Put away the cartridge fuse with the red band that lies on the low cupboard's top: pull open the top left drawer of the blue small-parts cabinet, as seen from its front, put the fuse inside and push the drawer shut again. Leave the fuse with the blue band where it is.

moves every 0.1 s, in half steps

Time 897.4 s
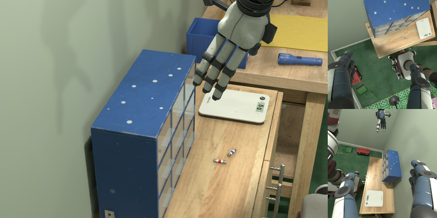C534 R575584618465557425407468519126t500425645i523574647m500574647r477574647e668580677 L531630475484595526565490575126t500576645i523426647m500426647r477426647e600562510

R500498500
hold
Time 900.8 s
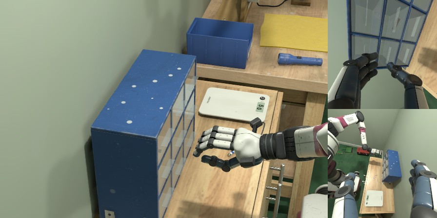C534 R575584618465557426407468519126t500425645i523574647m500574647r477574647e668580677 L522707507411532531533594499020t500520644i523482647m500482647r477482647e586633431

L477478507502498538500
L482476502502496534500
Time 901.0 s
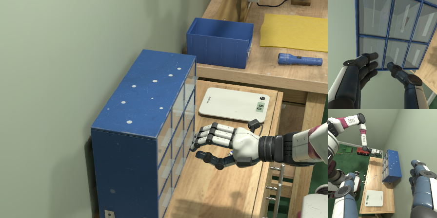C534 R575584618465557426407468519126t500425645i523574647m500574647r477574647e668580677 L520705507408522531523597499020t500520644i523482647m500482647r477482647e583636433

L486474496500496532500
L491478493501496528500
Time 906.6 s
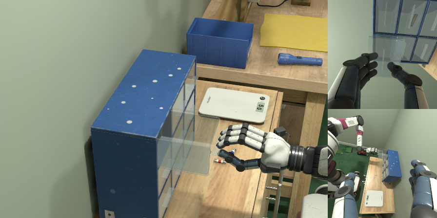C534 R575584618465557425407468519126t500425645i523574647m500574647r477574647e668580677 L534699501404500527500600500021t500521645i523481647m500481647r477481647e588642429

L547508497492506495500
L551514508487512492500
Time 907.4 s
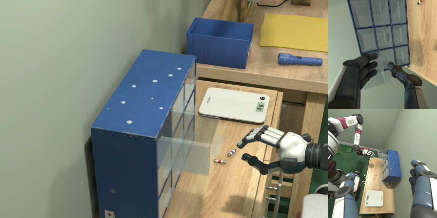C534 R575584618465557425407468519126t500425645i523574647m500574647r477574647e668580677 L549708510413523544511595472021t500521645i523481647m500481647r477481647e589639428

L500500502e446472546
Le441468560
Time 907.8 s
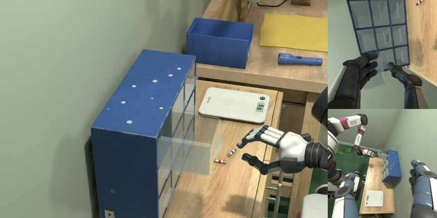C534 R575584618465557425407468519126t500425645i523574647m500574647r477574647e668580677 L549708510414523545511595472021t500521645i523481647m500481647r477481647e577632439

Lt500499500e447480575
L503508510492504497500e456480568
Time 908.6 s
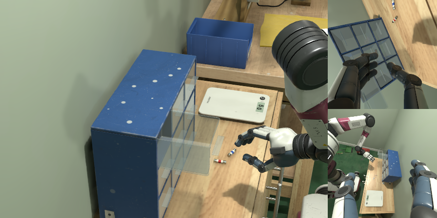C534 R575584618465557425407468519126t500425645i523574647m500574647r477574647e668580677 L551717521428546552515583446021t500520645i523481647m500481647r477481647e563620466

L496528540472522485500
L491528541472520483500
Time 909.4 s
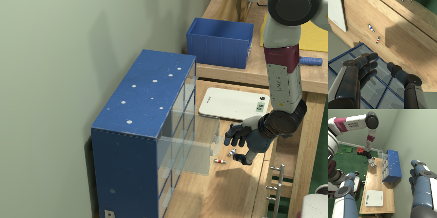C534 R575584618465557425407468519126t500425645i523574647m500574647r477574647e668580677 L547730538459579545507551415021t500520645i523481647m500481647r477481647e562605502

L483528540472520483500
L483528540474522485500
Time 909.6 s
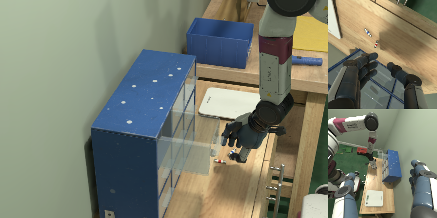C534 R575584618465557426407468519126t500425645i523574647m500574647r477574647e668580677 L545733542467586539503542409021t500520645i523481647m500481647r477481647e563604510

L483530540474522485500
L483530540472520485500
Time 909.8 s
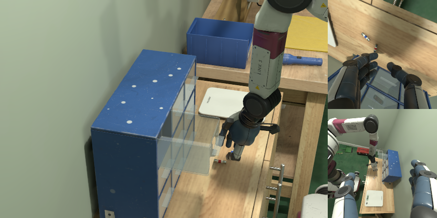C534 R575584618465557426407468519126t500425645i523574647m500574647r477574647e668580677 L543737547477592531496531405021t500520645i523481647m500481647r477481647e564605516

L485528541472520485500
L487528541474522485500
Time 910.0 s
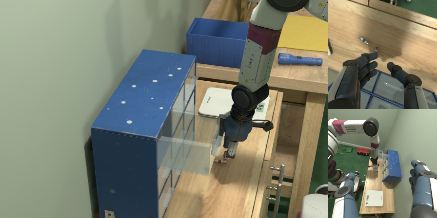C534 R575584618465557425407468519126t500425645i523574647m500574647r477574647e668580677 L541740551484596522490521403021t500520645i523481647m500481647r477481647e565607522

L489530541474522485500
L490530537473520487500
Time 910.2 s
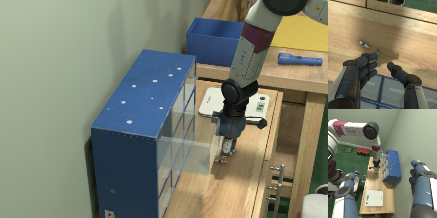C534 R575584618465557426407468519126t500425645i523574647m500574647r477574647e668580677 L540744556491599514483512402021t500520645i523481647m500481647r477481647e565611526

L492528535477518487500
L495522530481516490500
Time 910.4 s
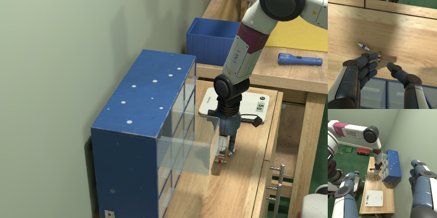C534 R575584618465557425407468519126t500425645i523574647m500574647r477574647e668580677 L540746558495600508479507403021t500520645i523481647m500481647r477481647e565616530

L498516520487512492500
L499510512491506495500
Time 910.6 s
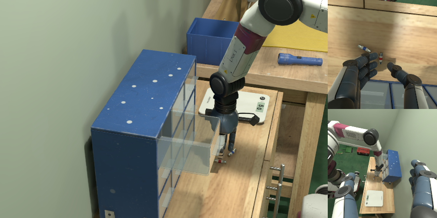C534 R575584618465557425407468519126t500425645i523574647m500574647r477574647e668580677 L539748561499600503474502403021t500520645i523481647m500481647r477481647e565619532

L499506508494504497500
hold
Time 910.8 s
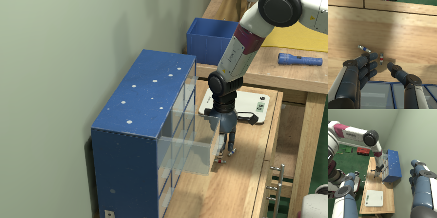C534 R575584618465557425407468519126t500425645i523574647m500574647r477574647e668580677 L539748561500600500473500404021t500520645i523481647m500481647r477481647e566621533

hold
hold
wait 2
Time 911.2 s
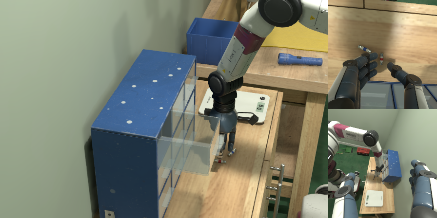C534 R575584618465557425407468519126t500425645i523574647m500574647r477574647e668580677 L539749562500600500472500404021t500520645i523481647m500481647r477481647e566621533

L498516502500498500500t500499500i500501500m500501500r500501500
L496532504t500496498i500502499m500502499r500502499
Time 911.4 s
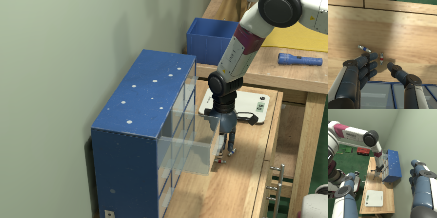C534 R575584618465557425407468519126t500425645i523574647m500574647r477574647e668580677 L539750562500600500473500404020t500520645i523481647m500481647r477481647e566622533

L498540504500498500500t500498500i500502500m500502500r500502500
L498538502t500497500i500502500
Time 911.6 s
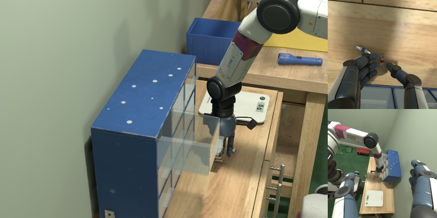C534 R575584618465557425407468519126t500425645i523574647m500574647r477574647e668580677 L539753562500600500473500404018t500518644i523482646m500482646r477482646e565626534

L500528500t500496499i500502500m500502500r500502500
L500518500t500501500i500500501m500501500r500501500
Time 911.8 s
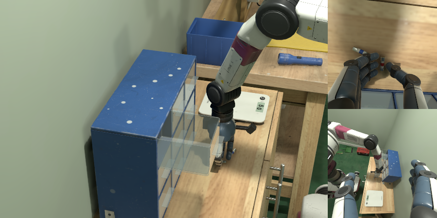C534 R575584618465557425407468519126t500425645i523574647m500574647r477574647e668580677 L539757562500600500474500404015t500516644i523484646m500483647r477483647e565629534

L500510500i500501500
Li500499501
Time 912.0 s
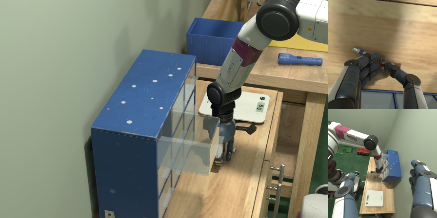C534 R576584618465557425407468519126t500425645i523574647m500574647r477574647e668580677 L539758563500600500474500404014t500516644i523485646m500484646r477484646e565630534

Lt500497501i500504501m500504501r500504501
hold
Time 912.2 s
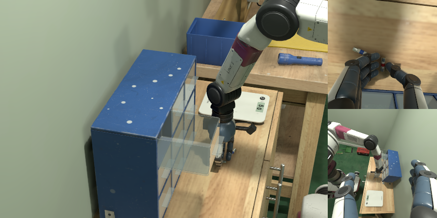C534 R576584618465557425407468519126t500425645i523574647m500574647r477574647e668580677 L539757563500600500474500404013t500516645i523486647m500485647r477486647e565630534

Li500505500m500504500r500504500
Lt500499500i500502500m500501500r500501500
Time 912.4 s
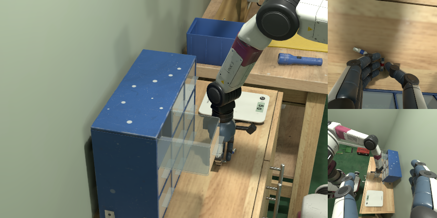C534 R576584618465557425407468519126t500425645i523574647m500574647r477574647e668580677 L539757563500600500474500404009t500514645i523488647m500487647r477488647e565630534

Lt500496499i500503499m500503499r500503499
Lt500495498i500503499m500504499r500504499
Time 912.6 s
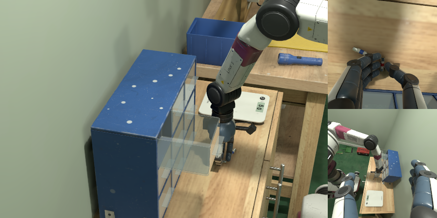C534 R576584618465557425407468519126t500425645i523574647m500574647r477574647e668580677 L539757563500600500474500404008t500514645i523488647m500488647r477488647e565630534

hold
L500506498
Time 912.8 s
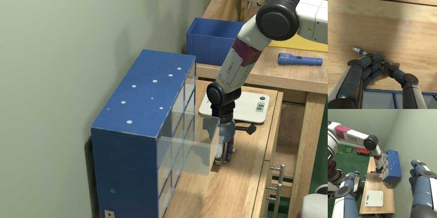C534 R576584618465557425407468519126t500425645i523574647m500574647r477574647e668580677 L539758563500600500474500404005t500512644i523490646m500489646r477490646e565630534

L500504498r500501500
L500502498
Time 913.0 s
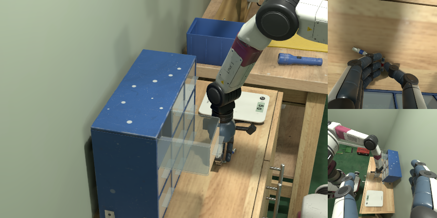C534 R576584618465557425407468519126t500425645i523574647m500574647r477574647e668580677 L539758563500600500474500404005t500512644i523490646m500489646r477490646e565630534

L500500498
L500498498
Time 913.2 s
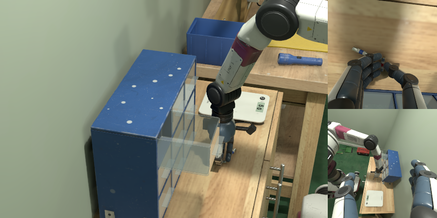C534 R575584618465557425407468519126t500425645i523574647m500574647r477574647e668580677 L539757562500600500474500404005t500512644i523490646m500489646r477490646e565630534

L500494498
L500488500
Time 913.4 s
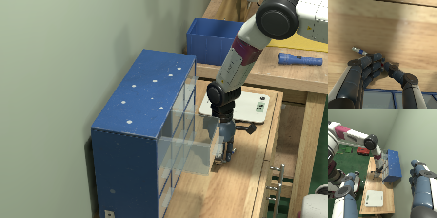C534 R575584618465557425407468519126t500425645i523574647m500574647r477574647e668580677 L539757562500600500474500404005t500512644i523490646m500489646r477490646e565629534

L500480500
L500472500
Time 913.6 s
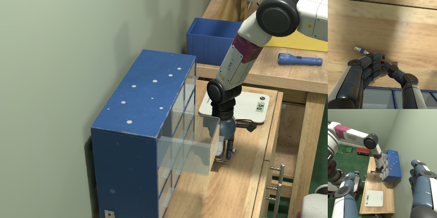C534 R575584618465557425407468519126t500425645i523574647m500574647r477574647e668580677 L539754562500600500474500404002t500510643i523490646m500490646r477490646e565627534

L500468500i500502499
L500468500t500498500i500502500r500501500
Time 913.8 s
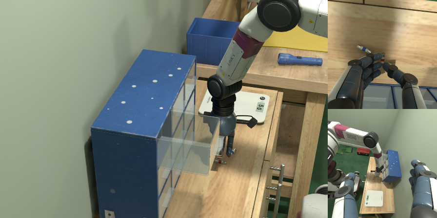C534 R575584618465557425407468519126t500425645i523574647m500574647r477574647e668580677 L539751562500600500474500404000t500509643i523491646m500491646r477491646e565624534

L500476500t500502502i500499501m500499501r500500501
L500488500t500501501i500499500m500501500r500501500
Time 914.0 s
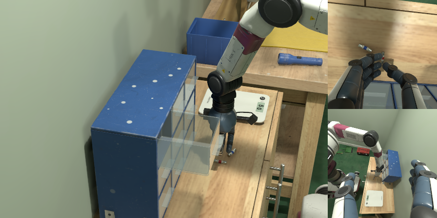C534 R575584618465557425407468519126t500425645i523574647m500574647r477574647e668580677 L539749562500600500474500404001t500509643i523491646m500491646r477491646e566621533

Lt500502501i500499500m500499500r500499500
Li500499500
Lt500501501r500499500
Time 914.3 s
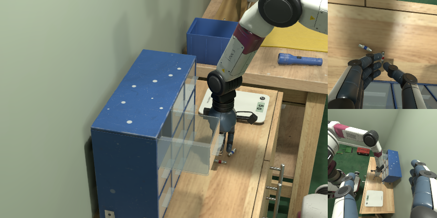C534 R575584618465557425407468519126t500425645i523574647m500574647r477574647e668580677 L539748562500600500474500404002t500510644i523491646m500491646r477491646e566621533

Lt500510501i500491501m500491501r500491501
Lr500491500
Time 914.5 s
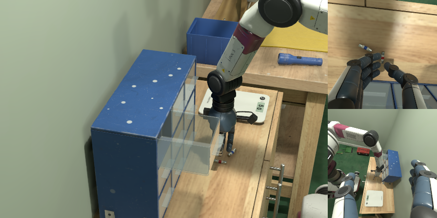C534 R575584618465557425407468519126t500425645i523574647m500574647r477574647e668580677 L539748562500600500474500404010t500514645i523486646m500486647r477486647e566621533

Lr500493500
Lm500497500
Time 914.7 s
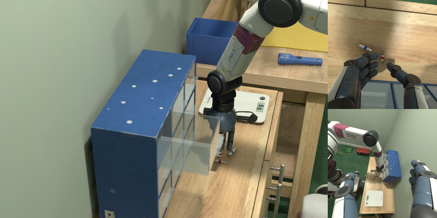C534 R575584618465557425407468519126t500425645i523574647m500574647r477574647e668580677 L539748562500600500474500404018t500519645i523483647m500483647r477483647e566621533

hold
hold
L500510500
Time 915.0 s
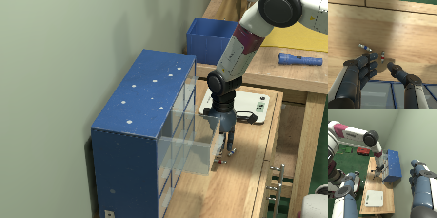C534 R575584618465557425407468519126t500425645i523574647m500574647r477574647e668580677 L539748562500600500474500404020t500520645i523482647m500482647r477482647e566621533

L500524500500502500500
L500536500
